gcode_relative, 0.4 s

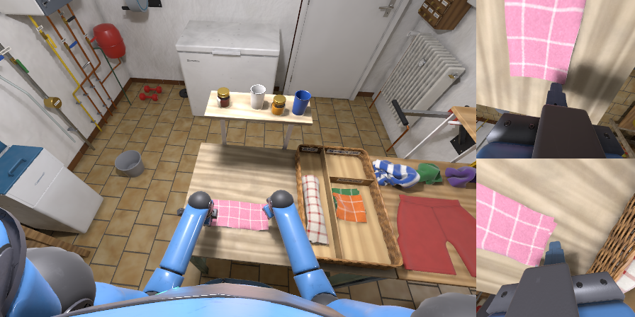R 456 -109 53, 22 0 -97, 56 -82 13, 0. L 398 164 42, 9 0 -100, -100 0 -9, 0. Base. Head 6 54. Camera 103 7 918, 58 6 -81, 10 -99 0

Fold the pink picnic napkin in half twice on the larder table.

T1 G91 G1 X25.8 Y13.6 Z-8.4 A3.2 B0.9 C-14.5 S3.0
T2 G91 G1 X0.4 Y-6.3 Z-6.1 A0.3 B2.3 C0.0 S3.1
